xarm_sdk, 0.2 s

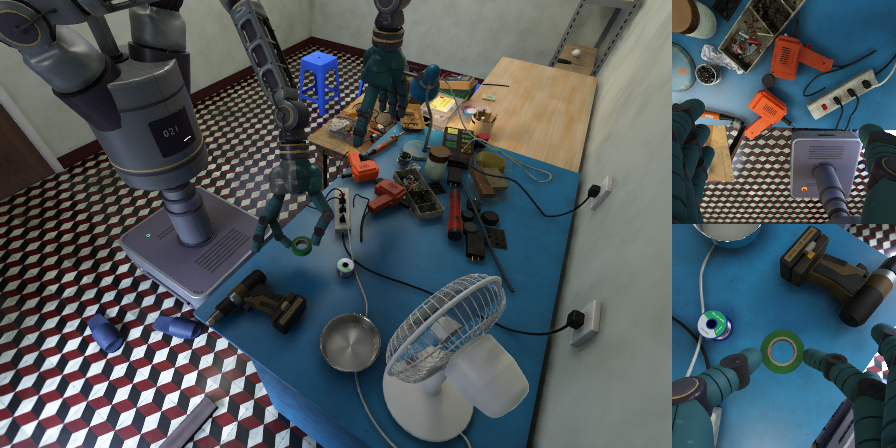R 776 -77 89, 33 -42 -85, -78 -62 0, 54, tips 0 -45 232, 37 126 232, 0 38 235, -37 126 232. L 793 333 281, 0 0 -100, 0 -100 0, 202, tips 0 120 232, 37 -117 234, 0 -117 234, -37 -117 234. Camera 1186 -544 829, -35 57 -74, 84 54 2
right.set_servo_cartesian([776.2, -76.5, 89.2, -179.9, -32.1, -51.7])
right.set_gripper_position(229)
right.move_thumb(0.0, -44.7, 231.7)
right.move_index(36.8, 126.0, 231.6)
right.move_middle(0.0, 38.0, 234.6)
right.move_ring(-36.8, 126.3, 231.7)
left.set_servo_cartesian([792.9, 332.8, 281.1, 179.9, 0.1, 0.0])
left.set_gripper_position(850)
left.move_thumb(0.0, 119.5, 231.8)
left.move_index(36.8, -116.9, 234.5)
left.move_middle(0.0, -116.9, 234.5)
left.move_ring(-36.8, -116.9, 234.5)

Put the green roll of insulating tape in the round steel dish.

right.set_servo_cartesian([811.7, -98.5, 107.9, -180.0, -31.4, -47.6])
right.set_gripper_position(168)
right.move_thumb(0.0, -36.3, 229.8)
right.move_index(36.9, 124.1, 232.6)
right.move_middle(0.0, 24.9, 231.4)
right.move_ring(-36.9, 124.3, 232.5)
left.set_servo_cartesian([793.2, 332.7, 280.7, 180.1, 0.1, 0.0])
